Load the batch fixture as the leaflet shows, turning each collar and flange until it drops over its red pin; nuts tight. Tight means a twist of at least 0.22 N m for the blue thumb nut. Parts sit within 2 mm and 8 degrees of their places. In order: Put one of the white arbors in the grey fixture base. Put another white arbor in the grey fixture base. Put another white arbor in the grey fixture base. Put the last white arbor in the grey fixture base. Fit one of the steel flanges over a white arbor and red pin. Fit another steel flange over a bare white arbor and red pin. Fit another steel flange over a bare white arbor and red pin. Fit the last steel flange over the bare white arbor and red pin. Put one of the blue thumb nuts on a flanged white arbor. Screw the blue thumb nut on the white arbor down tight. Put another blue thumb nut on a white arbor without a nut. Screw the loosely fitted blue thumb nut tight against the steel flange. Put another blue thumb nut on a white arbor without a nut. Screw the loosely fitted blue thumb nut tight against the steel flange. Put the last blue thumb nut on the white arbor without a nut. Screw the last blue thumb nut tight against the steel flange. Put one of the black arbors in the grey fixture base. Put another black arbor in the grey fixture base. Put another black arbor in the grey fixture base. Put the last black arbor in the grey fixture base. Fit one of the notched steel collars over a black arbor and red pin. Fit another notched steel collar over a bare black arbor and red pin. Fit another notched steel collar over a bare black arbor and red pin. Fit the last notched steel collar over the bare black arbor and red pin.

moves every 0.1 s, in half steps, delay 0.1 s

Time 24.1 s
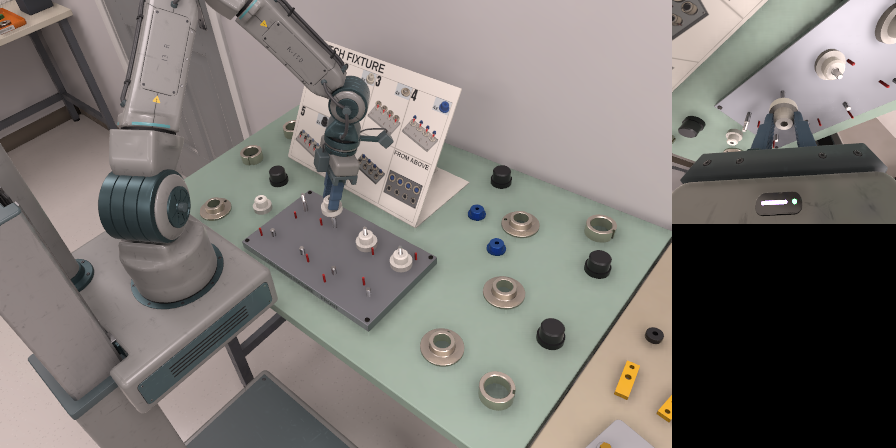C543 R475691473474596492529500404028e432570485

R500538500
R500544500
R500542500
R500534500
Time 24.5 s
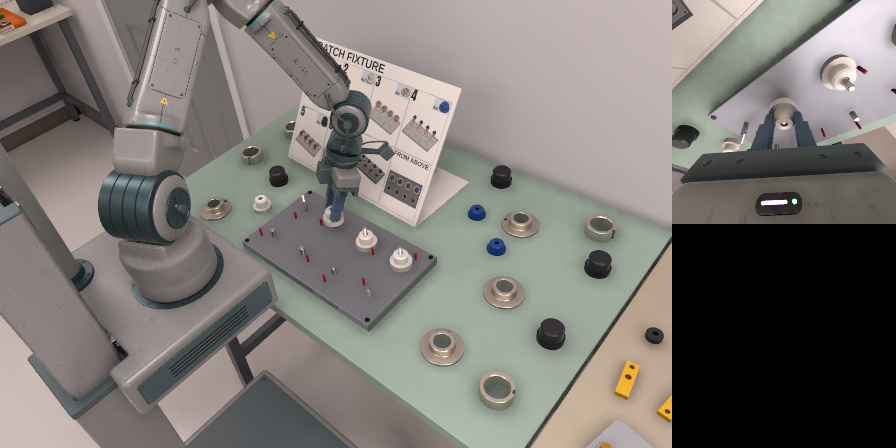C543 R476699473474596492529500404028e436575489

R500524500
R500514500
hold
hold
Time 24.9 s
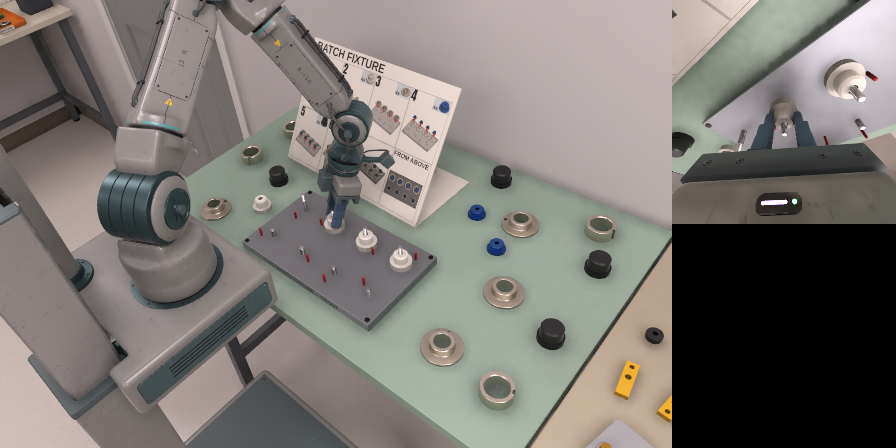C543 R476702473473596492529500404028e438577490

R500504500499500498515
hold
hold
hold
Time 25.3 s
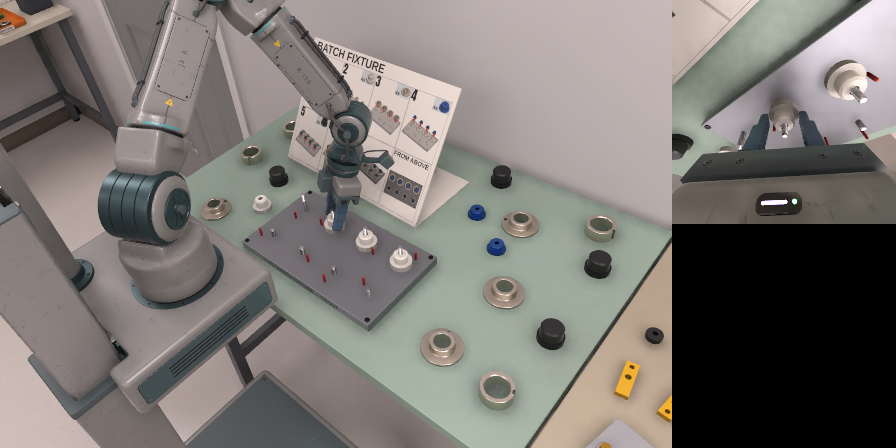C543 R476703473474596491529499404043e438577490

R500486500e491494498
R500462500e480480489
R496438501500498500500e464460477
R489420505502496499500e450448465
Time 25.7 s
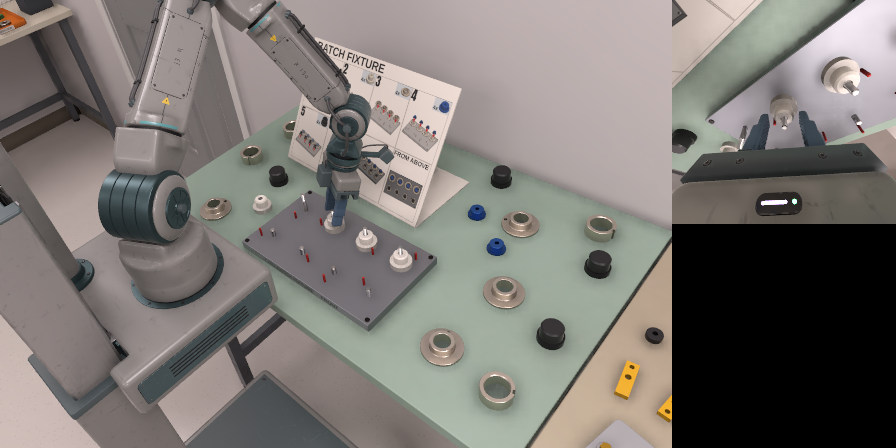C543 R475695473474596492529499404043e433572487

R468430518501488498500
R435460536501478496500
R411490551502470493500
R399504559504464493500e413476482
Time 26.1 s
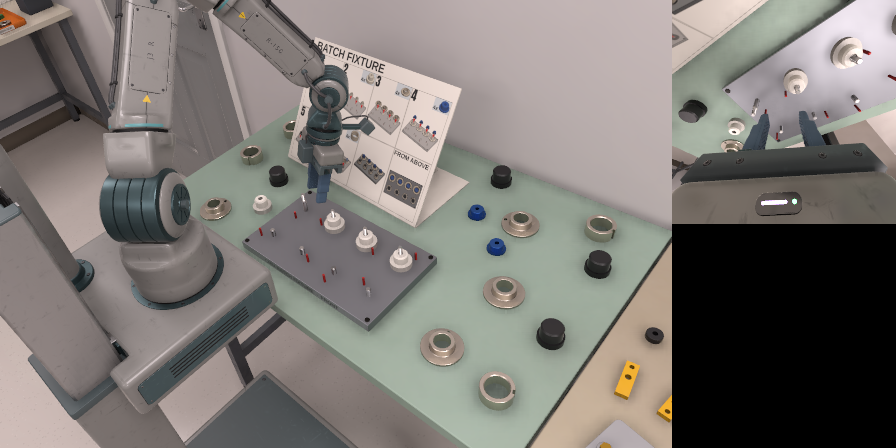C543 R461686482480597490545500411043e418563481

R393508561504462493503e414482484
R391510563506462492500e418486482
R399518559506464492500
R413532551505470494500
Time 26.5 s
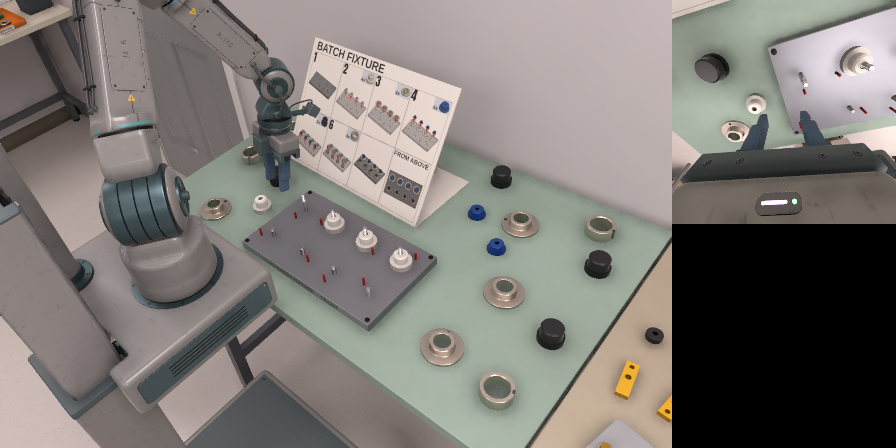C543 R442688494488599489565499424046e401560478

R438544537503478497500
R468552520504488499500
R490542507
R500522500
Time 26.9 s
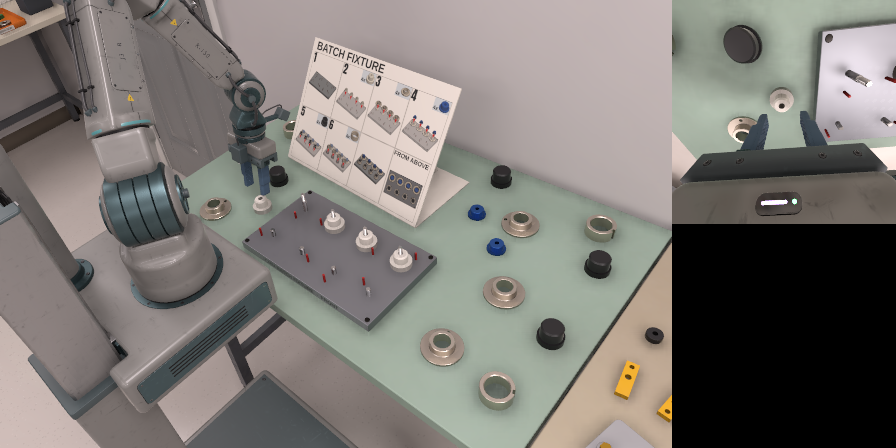C543 R433698499491599489573499431046e398565483

R500504500
hold
hold
hold
R501516504
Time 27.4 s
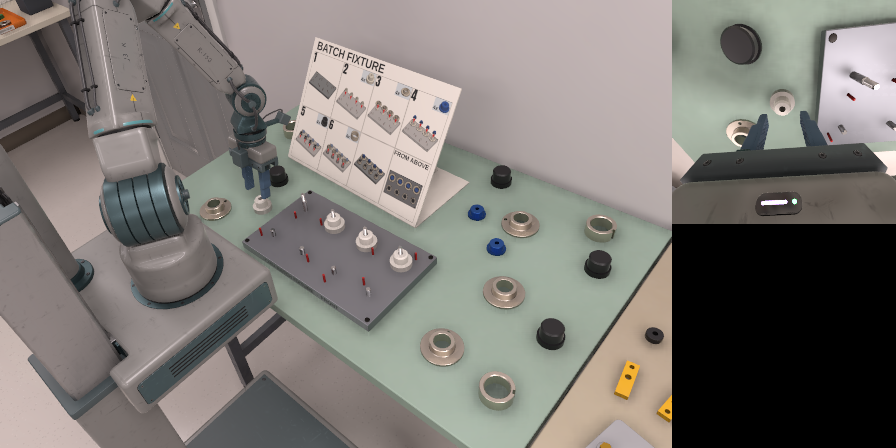C543 R433699499491599490573500431046e398565484

R500530506
R501538504
R500536500
R500524500e504520520
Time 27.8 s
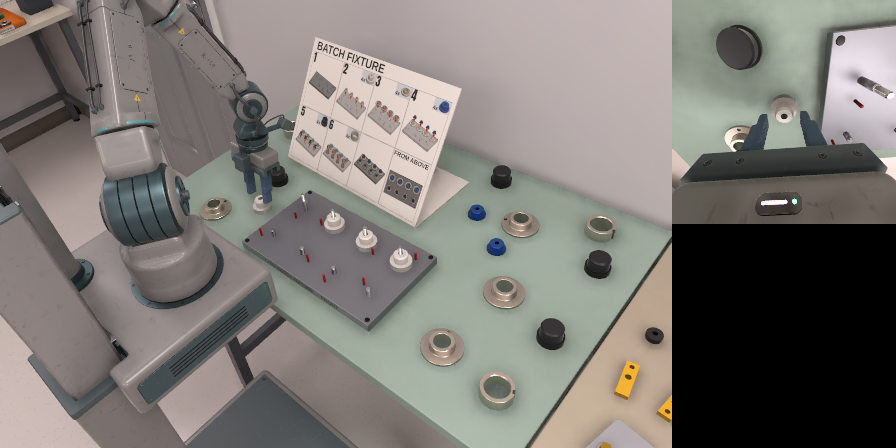C543 R433706500491599490573500431046e401570489

R500514500500500500460
R500504500500500500460
R502502499500500500466
R500500500
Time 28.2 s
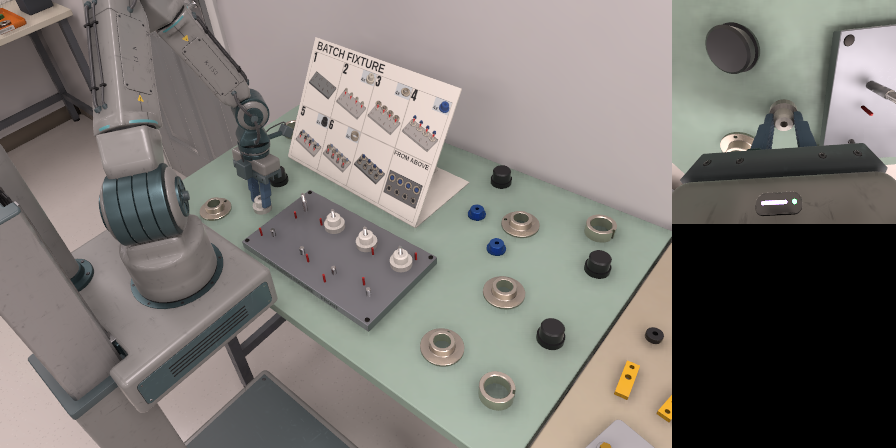C543 R433707500491599489573500431028e401571491

R500496500
R500474500
R502444499
R507412496
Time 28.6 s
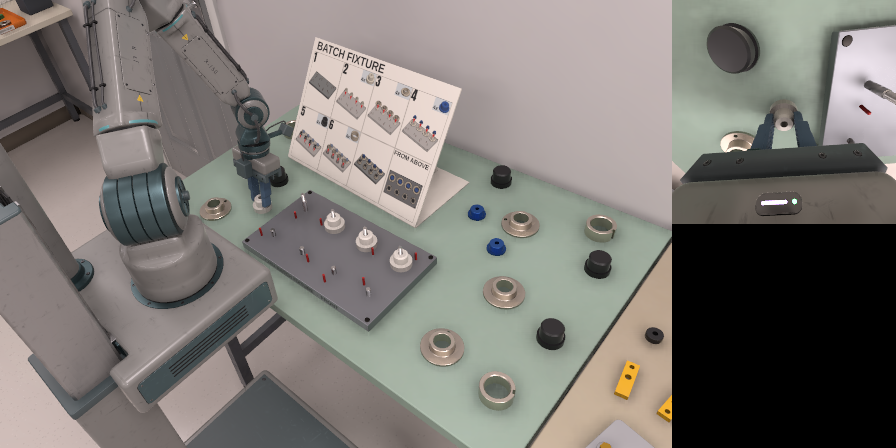C543 R433702500491599490573500431028e399567486

R522396489
R556414477e508456443
R588446466e534478473
R605476461e552496499
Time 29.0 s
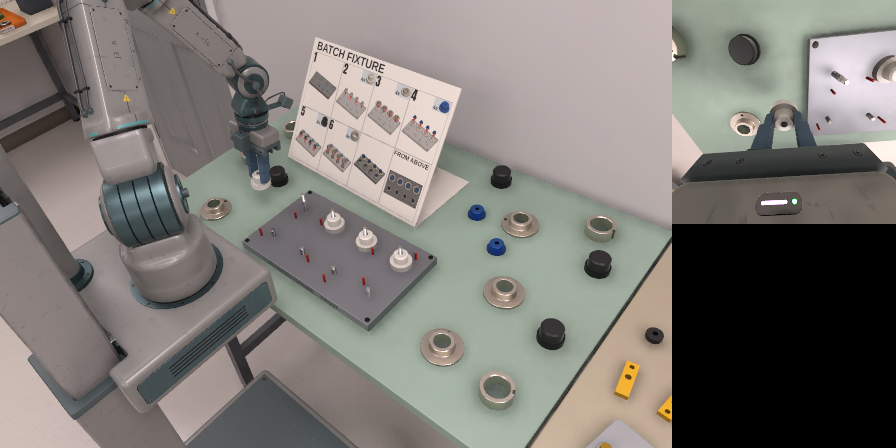C543 R441685496491599490573500431028e401558475

R603492459e558506514
R574514470
R539532482
R513528494
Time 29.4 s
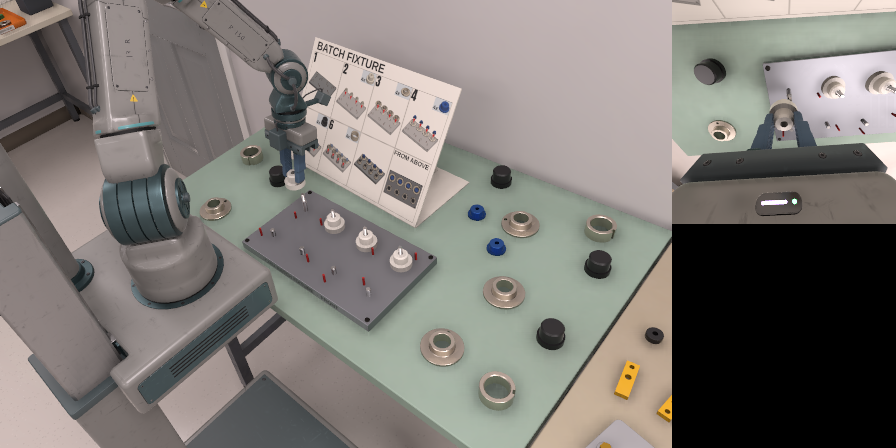C543 R459686489490599489573500431028e411560479

R504510499
hold
hold
R498504501
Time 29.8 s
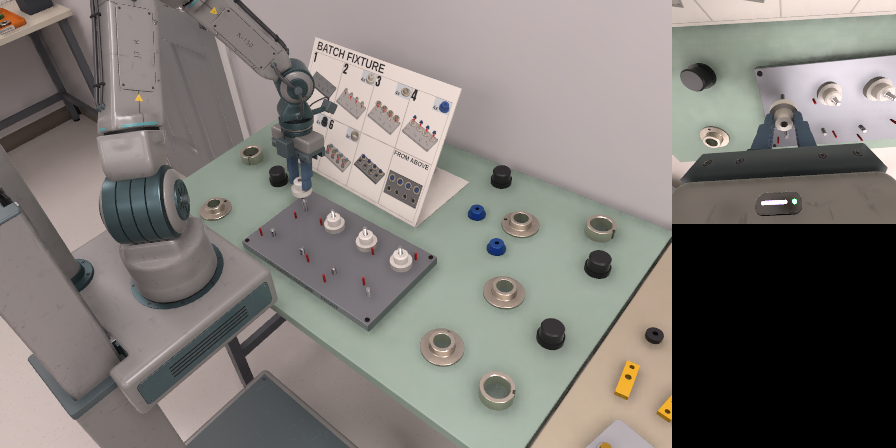C543 R460688488491599489573499431028e412561480

R498508501502500501500
R498514501
R500518500
R500528500
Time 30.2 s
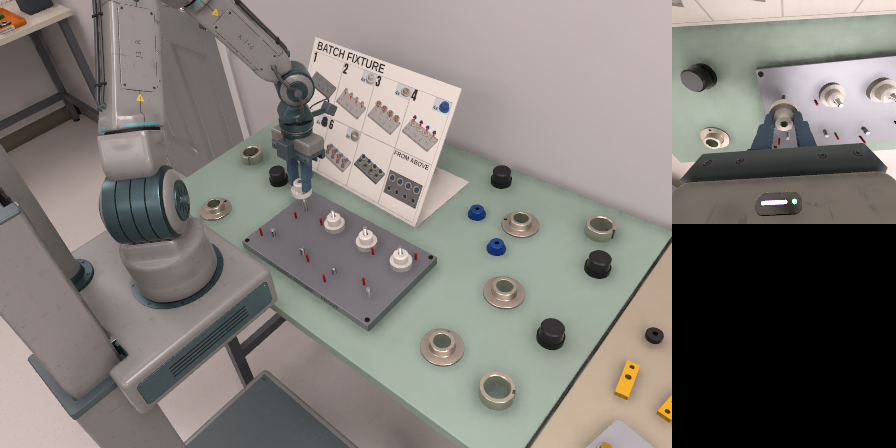C543 R459690489490599490573501432028e414562481

R500538500
R500544500
R500542500
R500534500
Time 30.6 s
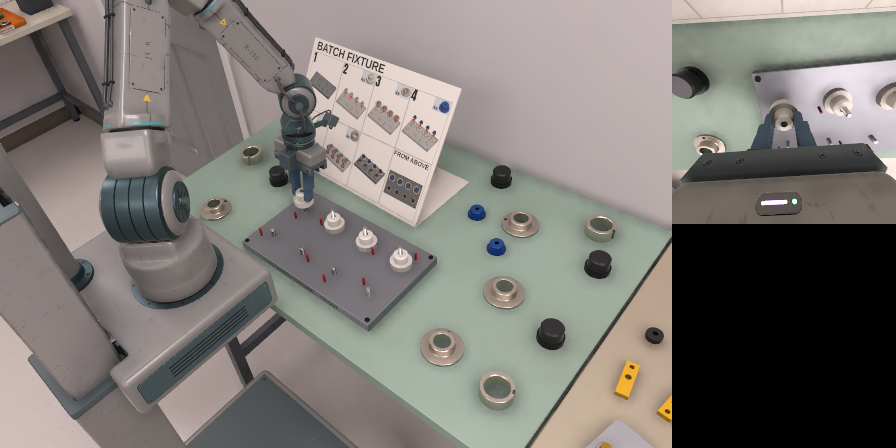C543 R459699489490599490573500431028e418567486

R500524500
R500512500e501512510
R500504500e496506507
Re499504504
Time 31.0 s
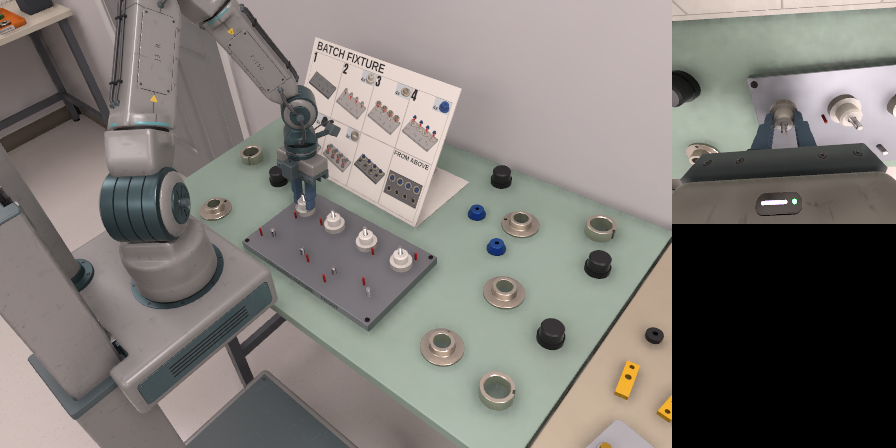C543 R460702489490599490573500431028e419569488

hold
R498504501500500500514
hold
hold
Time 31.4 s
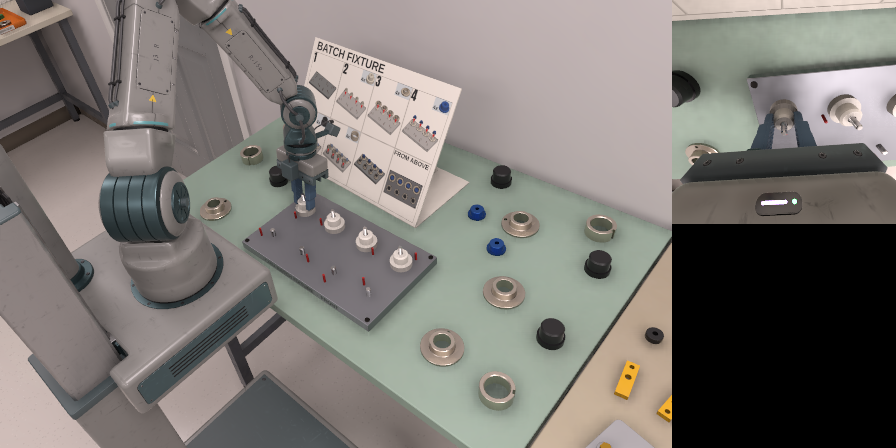C543 R459703489491599490573500431042e419570489

hold
R502494499
R500474500
R500450500500498500500
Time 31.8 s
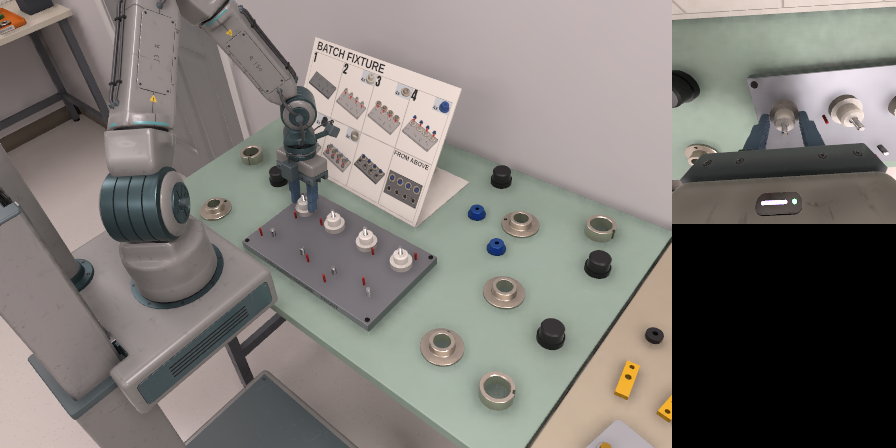C543 R459702489490599490573500431042e418569488

R492428500500490500500
R482420503500478500503
R464440506500458500500
R448470509500438500500
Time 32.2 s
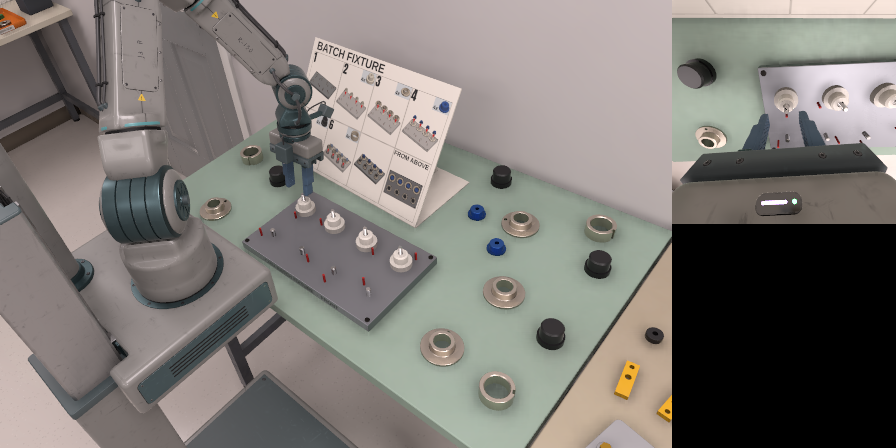C543 R456686490492599489583500444045e410559476

R441494511500424500500e464482471
R439502512500422500504e466488477
R437504512500422500500e470490477
R439504512500422500503e473488479
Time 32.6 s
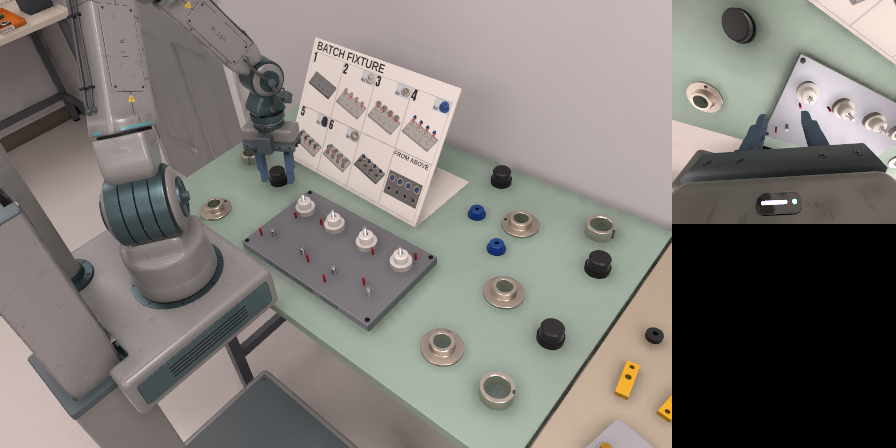C543 R444686492499599487599500489049e403555471

R439504512500422500500
R437504514500424500500
R437504514500424500500
R439502514501424502504
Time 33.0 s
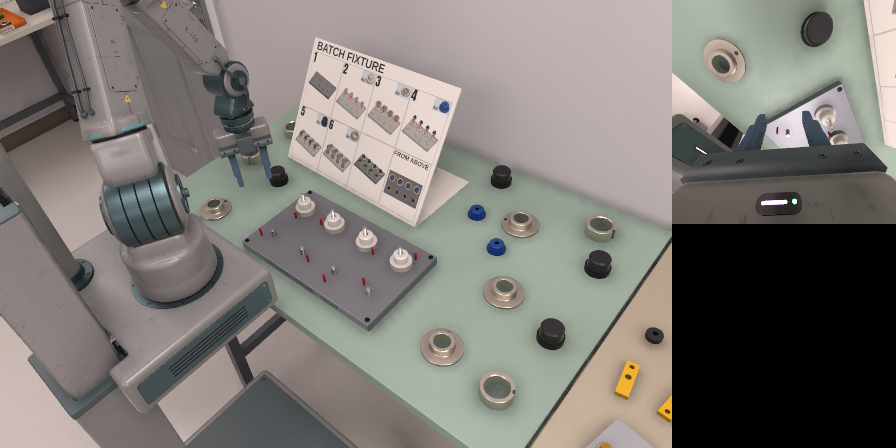C543 R430687496507599488586500551052e398553467

R439502514501422502500
R437504514500422500500
R436504515500424500500e473500487
R436506517500424500504
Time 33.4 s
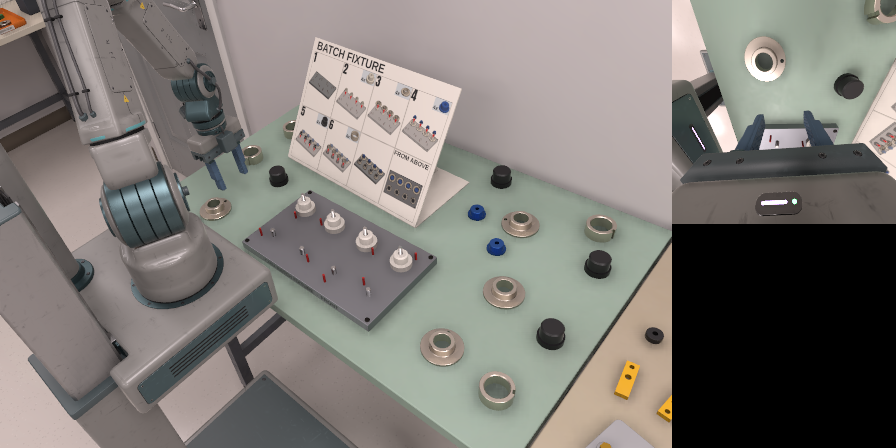C543 R418687499512599493551500586056e393552463

R440520516501426502500
R446534514501434502500
R463546509500456500500
R480550504500478500500
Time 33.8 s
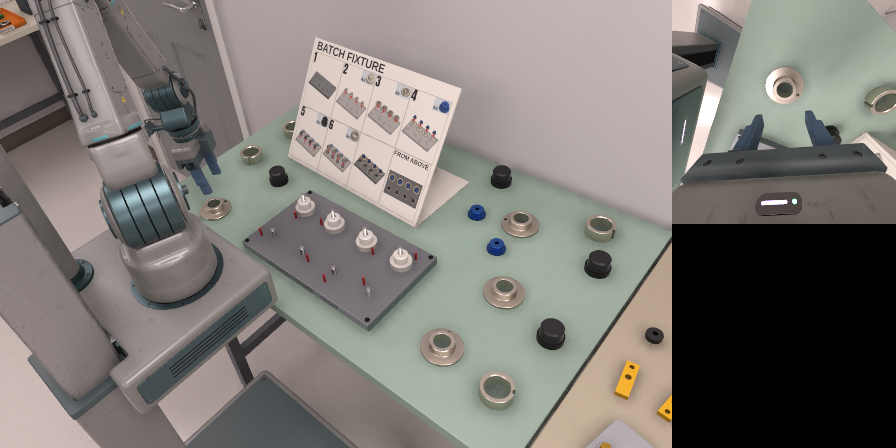C543 R406693502514599499503500600060e389555467

R494534500
R500512500501498502500
hold
hold
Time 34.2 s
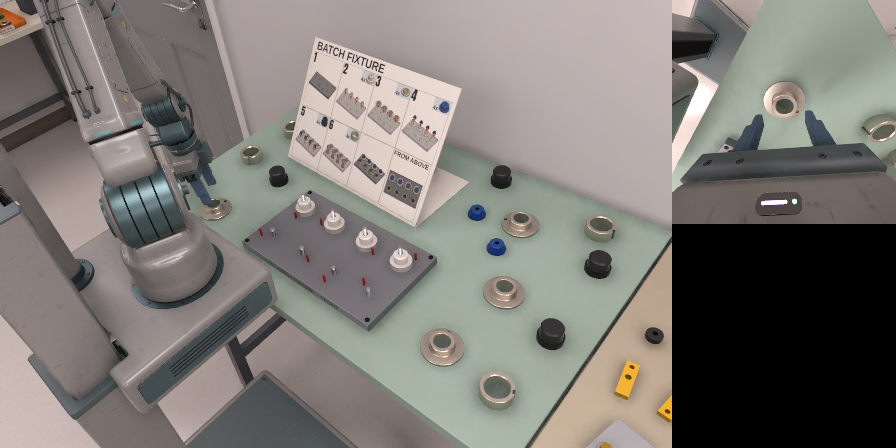C543 R404698502514599500497500600060e389558472

R501518502
R501536504
R501546502
R500542500
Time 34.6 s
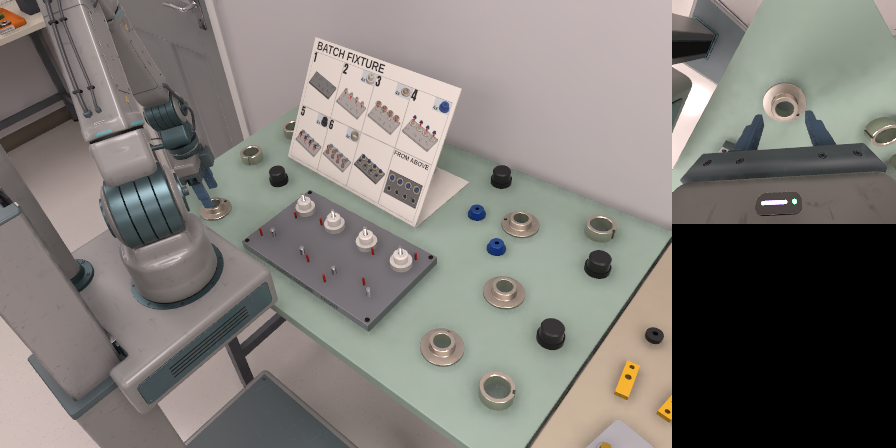C543 R405703503514599500497500600060e388562478

R499530498
R500516500502500499460
R500506500500500500460
R500502500500500500460
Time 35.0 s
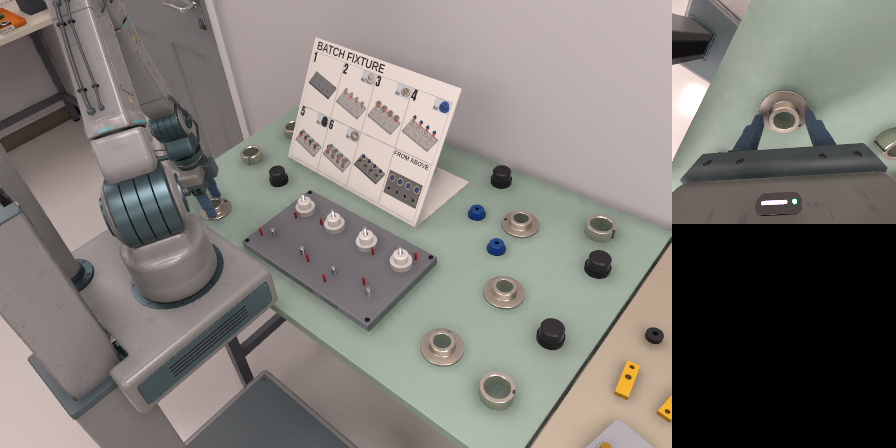C543 R404709503514599501497500600043e387565481

R500500500500500500490
R500496500500500500490
R500474500500500500490
R502444499500502500500
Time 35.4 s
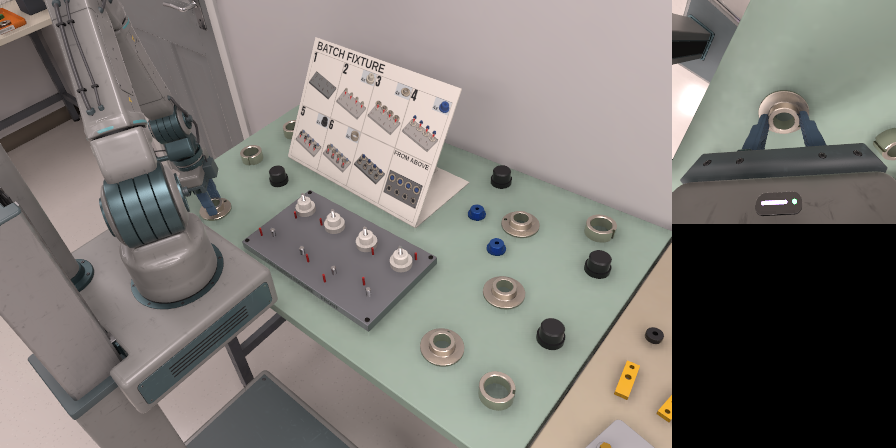C543 R404708503514599501497500600044e387564480

R508412498500510500500
R515396495500524500500e516436406
R529416492500546500500e513454425
R540448486500566500500e511478459
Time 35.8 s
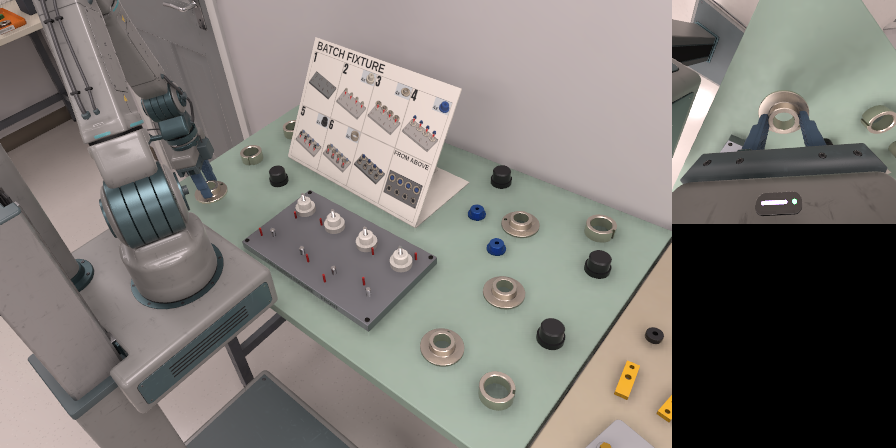C543 R407690502513599499509499600044e390552463

R550478487498578499500e510494491
R550490487498582499500e510502505
R550496485500582500500e510506514
R548496486500580500500e510506514
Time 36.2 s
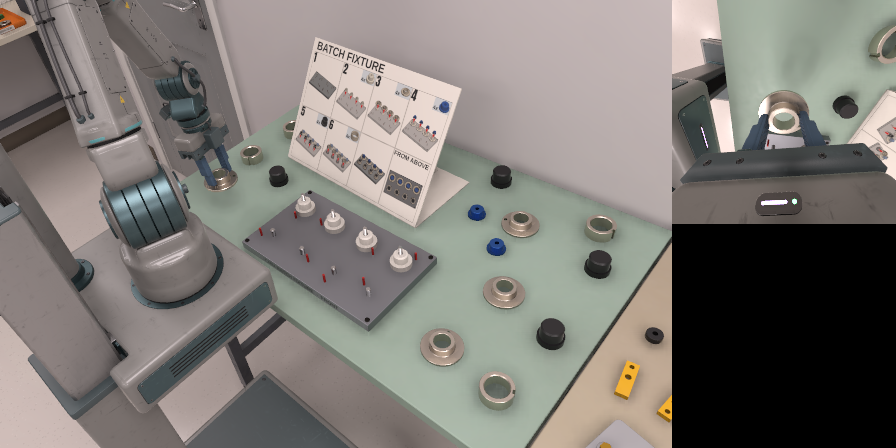C543 R417686499511599491561500579044e393552463

R550496485499580498500
R549496488499580498500
R549498488500582500500
R549498488500582500500
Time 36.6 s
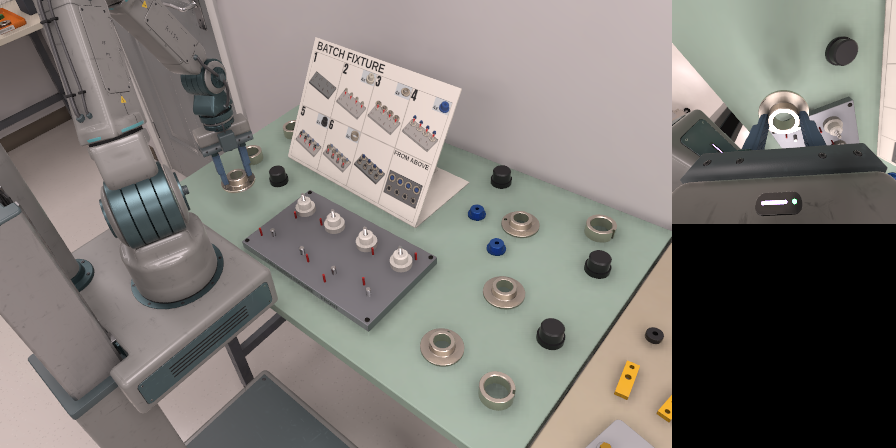C543 R427685496504599487595500531044e396553466

R549498488500580500500e513510521
R549496490499580498500
R549496490499580498500
R549496490500580500500
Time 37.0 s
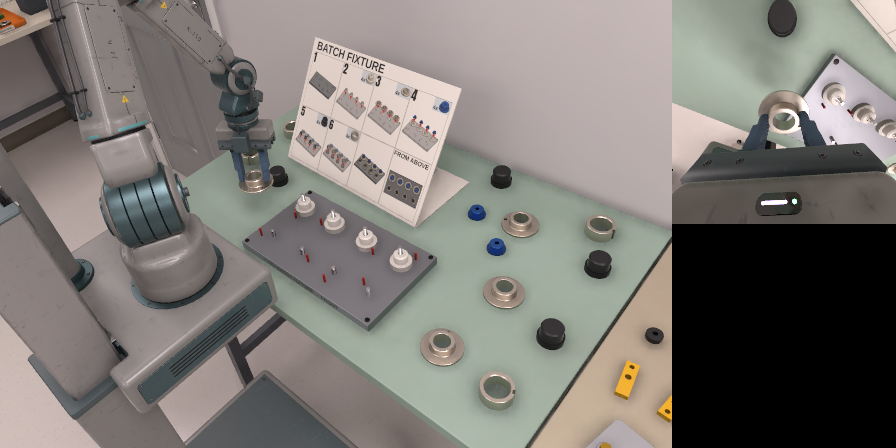C543 R437685493496599487596500472044e399555471

R549496490500580500500
R549496490500582500500e517516524
R547498490498582501500
R550498492498580501500
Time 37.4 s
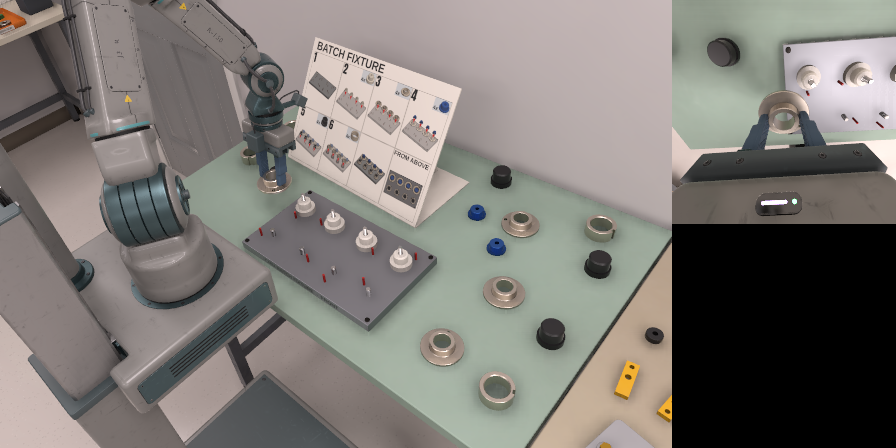C543 R448684491489599492563500423044e404558475

R550500492500578500500
R548504492500574500500
R535518492500558500500
R522532496499536498500e520528534
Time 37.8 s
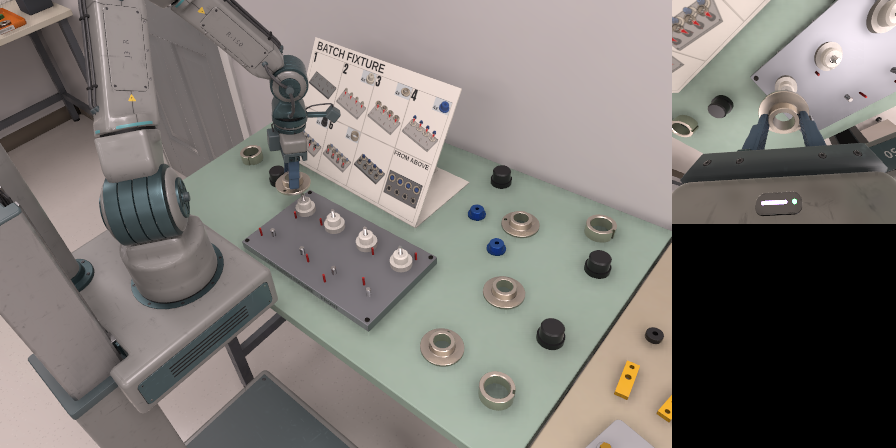C543 R458686489485599499509500400044e410562480

R510526497499516498500e509520524
hold
hold
hold
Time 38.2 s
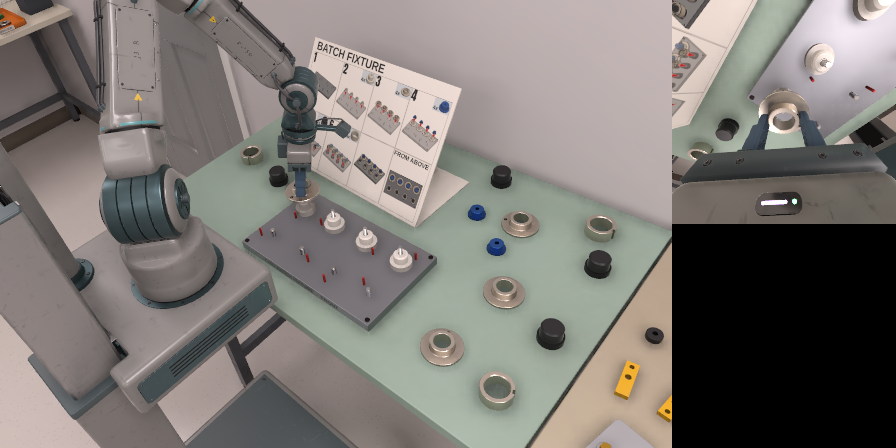C543 R460690488486599500502500400044e411564484

hold
R499500502500498500500
R498502501
R498504501500498500500
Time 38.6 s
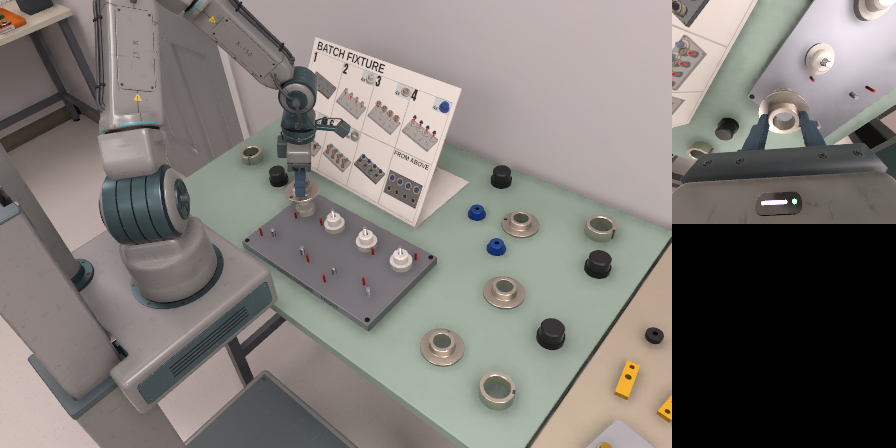C543 R459690489486599500503500400044e411564484

R498516501
R500528500
R500532500
R500526500
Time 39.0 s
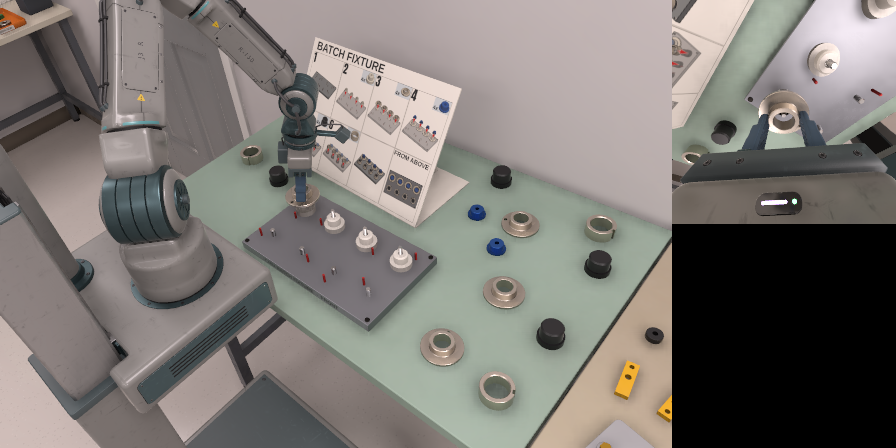C543 R459695489486599499503500400044e413567487

R500522500
R500520500
R500516500
R500512500
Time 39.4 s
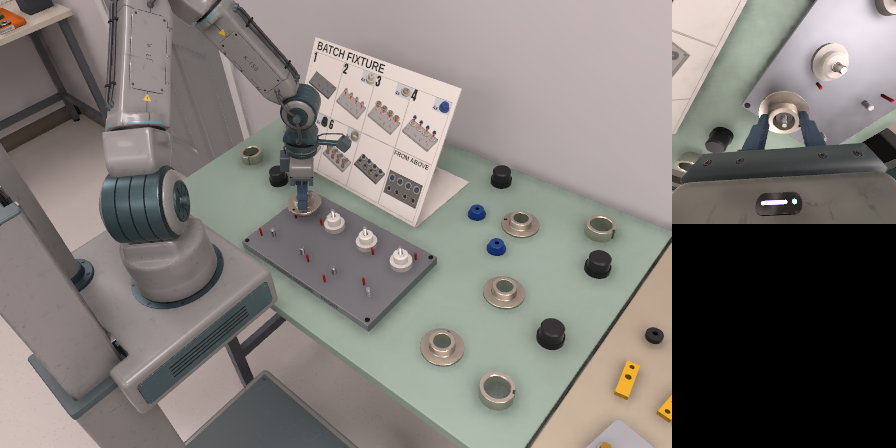C543 R459700489486599499503500400044e416570489

hold
hold
R500502500500500500514
hold
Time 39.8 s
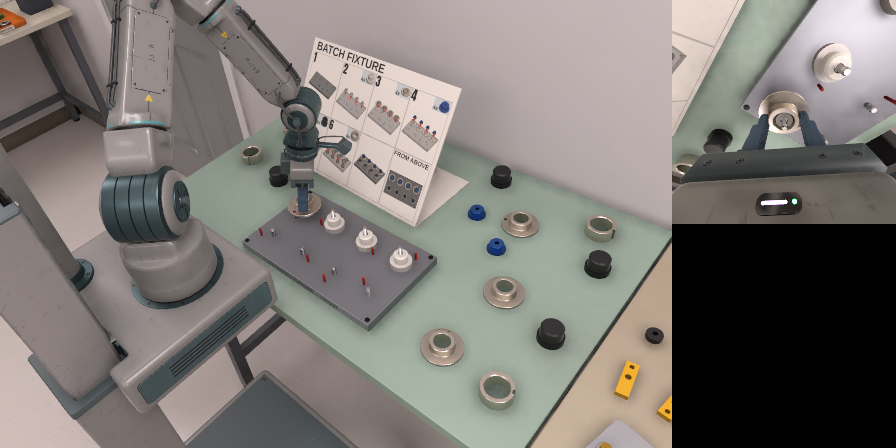C543 R459701489486599500503500400058e416571490

hold
hold
R499496498
R499476498
R502452499e476474476
